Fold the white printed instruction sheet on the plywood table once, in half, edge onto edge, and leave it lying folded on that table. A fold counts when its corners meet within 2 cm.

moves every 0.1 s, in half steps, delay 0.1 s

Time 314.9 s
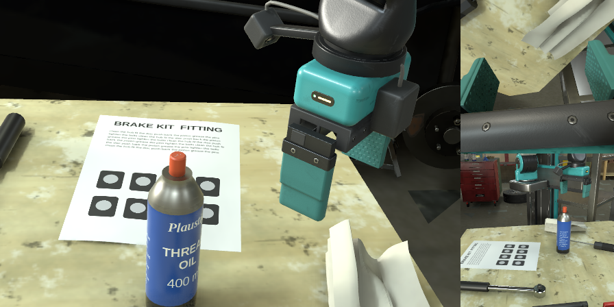C532 R529582374500600500559500581094e581485409

hold
R499506516500494500500
R496514540500486500500
R490522569500480500500
R480526589500478500500
R471528600500478500500
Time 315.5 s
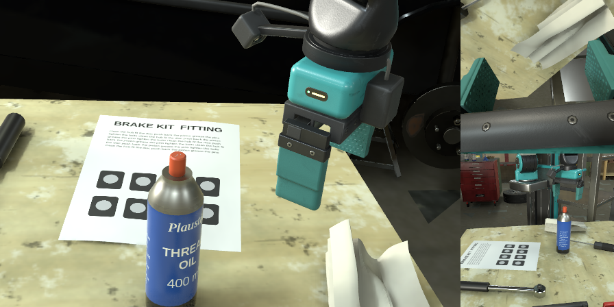C532 R528585384500600500550500587094e580485411

R462528599500478500500
R454528596500480500500
R447528592502480501500
R444528590502478501500
R442528586500478500500
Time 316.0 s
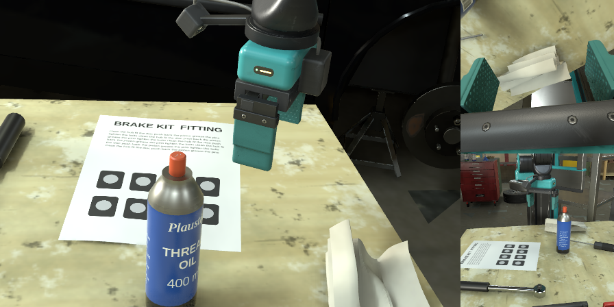C532 R516593409500600500532500595094e571487422

R437532586500478500500
R435536582502478501500
R434542579502478501500
R436548576500480500500
R441556572500480500500
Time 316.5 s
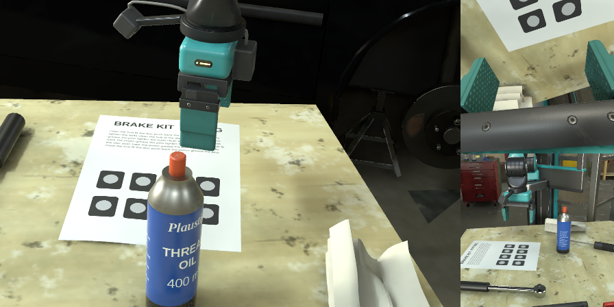C532 R500602430500600500513500599094e558497432

R445564569502478501500
R456566560502484501500
R467560545
R482540524499498502500
R491518511
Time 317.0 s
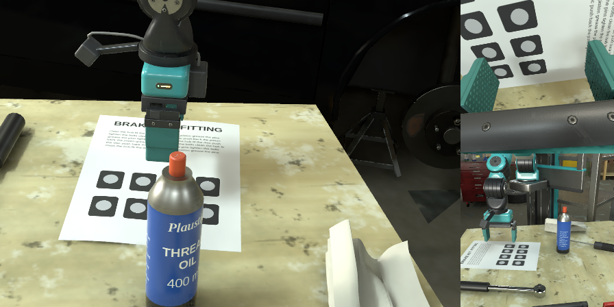C532 R488617445501600500500500600094e546513440

hold
hold
R501504498
R499524497
R497548498
R497552498
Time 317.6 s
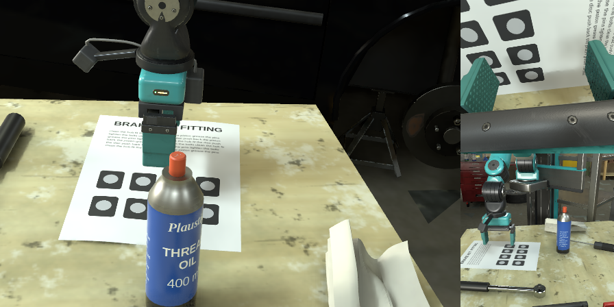C532 R488620446500600500500500600094e544517441

R498544499
R498532499
R500522500
R500516500
R500516500
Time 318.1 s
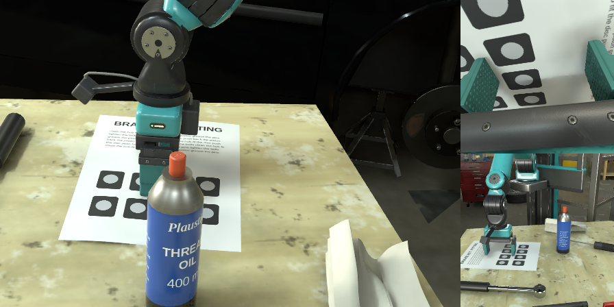C532 R487631445500600500500500600094e540524442

R500516500500498500500
hold
R501516498500500500500
hold
hold
R502516501500500500496
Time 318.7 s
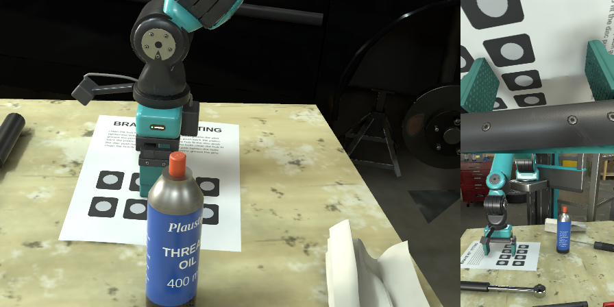C532 R487631445500600500500500600094e540524441

R500514500500500500492
hold
R503514499500500500497
hold
R503514499500500500492
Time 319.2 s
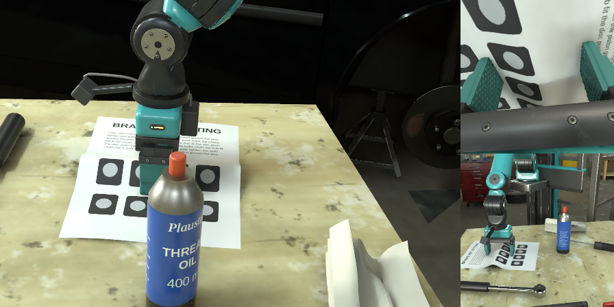C532 R487631445500600500499500600084e540524441

hold
R503514499500500500490
R503514499500500500490
R503512499500500500490
hold
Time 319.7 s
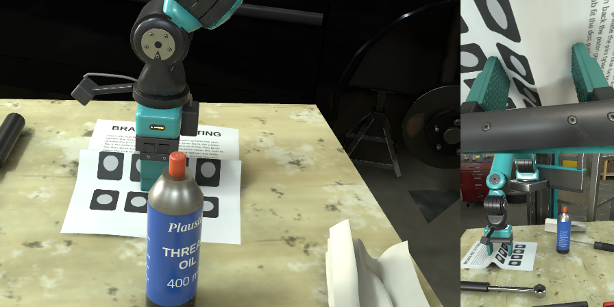C532 R487631445500600500499500600058e540524441

R503510499500500500497
hold
hold
R502508501500500500490
R502506501500500500490
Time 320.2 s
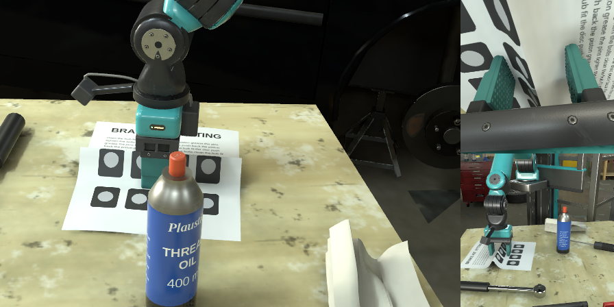C532 R487631445500600500499500600046e540524441

R502504501500500500490
R503502499500500500490
R501498498500500500490
R500494500500500500490
R500486500500500500490
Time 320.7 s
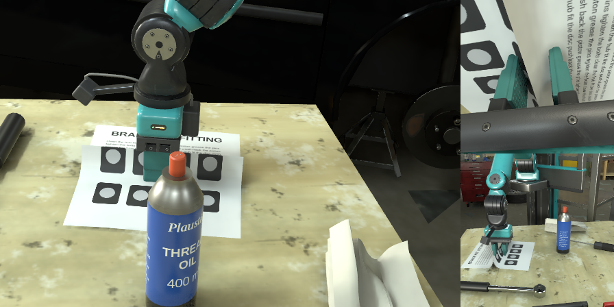C532 R487631445500600500499500600025e540524441

R500482500500500500490
R500484500500500500492
R500488500500500500492
R500492500500500500495
R500496500
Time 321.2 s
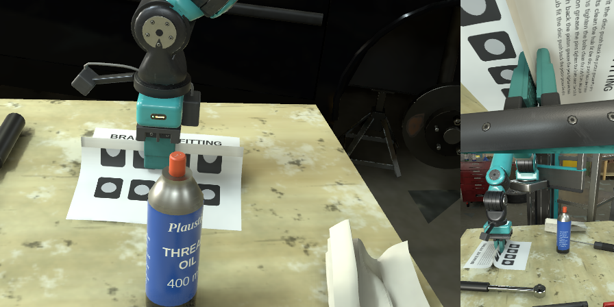C532 R487627445500600500499500600002e542521441

R500498500
hold
hold
hold
R499474497493504500500
R498446492485510502500
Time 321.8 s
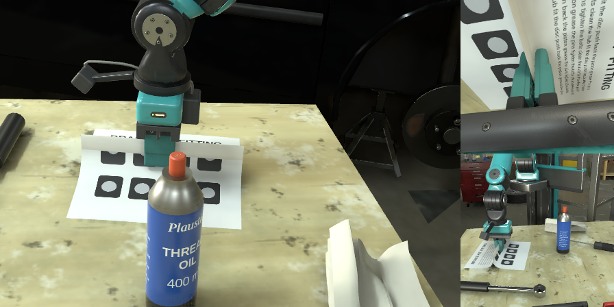C532 R487626445500600500500500600002e542521441

R494422482478514505500
R490416470474514505500
R485414460471514505500
R482420453469516504500
R480438445469516504500
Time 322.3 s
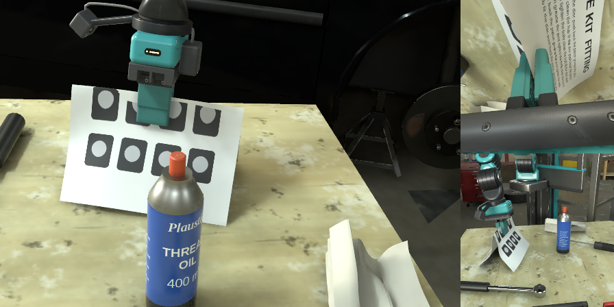C532 R485606438495598479511522597002e548510445

R479454442471518505500
R479476442469518504500
R481490448469516504500
R483498456468516506500
R488498467471516505500
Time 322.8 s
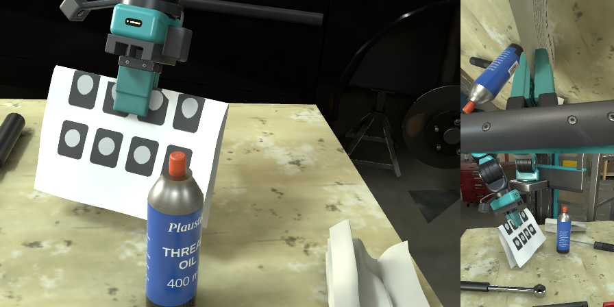C532 R480598424487589456524546586002e549510447

R492500483481512504500
hold
R500500500
hold
hold
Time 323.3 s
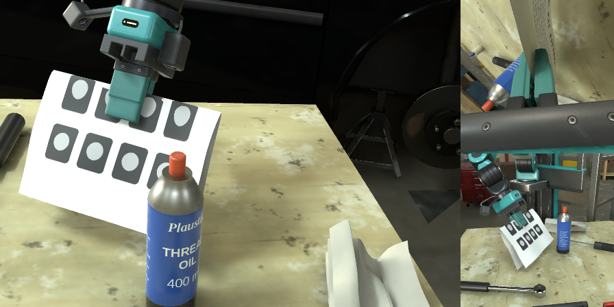C532 R478597421481583447528556578002e548512449

hold
hold
hold
hold
hold
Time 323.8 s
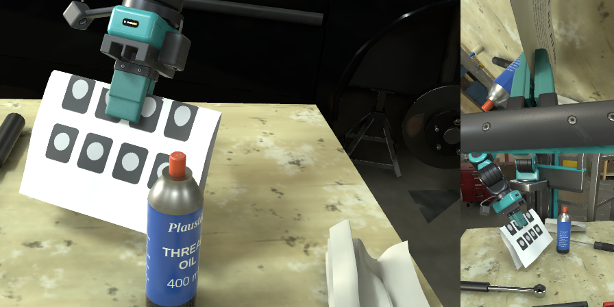C532 R478597421481583447528556578002e548512449

hold
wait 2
R507518516491500504500
R512536533481500507500
R515552547477500507500
R518552547477500507500
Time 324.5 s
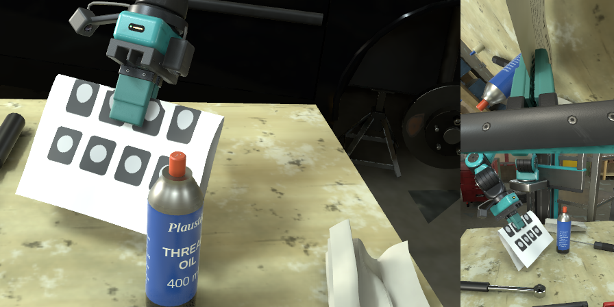C532 R480601425479579443527561575002e547514453

R519556549476500508500
R519554549478500510500
R518554551481500507500
R519552549482500506500
R516544543485500505500
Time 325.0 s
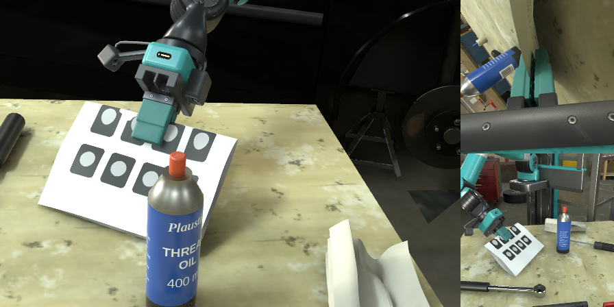C532 R484615437474565428522576561002e545530469

R514536535488500504500
R507518519493500503500
R502508508
hold
R500500500
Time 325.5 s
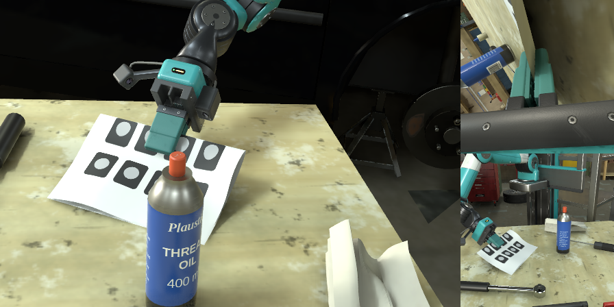C532 R487622444473558423519582554002e546540477

hold
hold
hold
hold
R500500500500500500522
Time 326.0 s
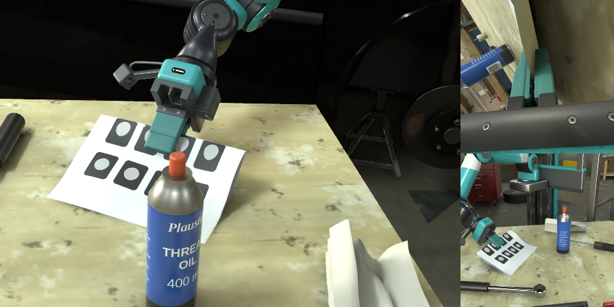C532 R487622444473558423519582554002e546540477

hold
hold
hold
hold
R504500509
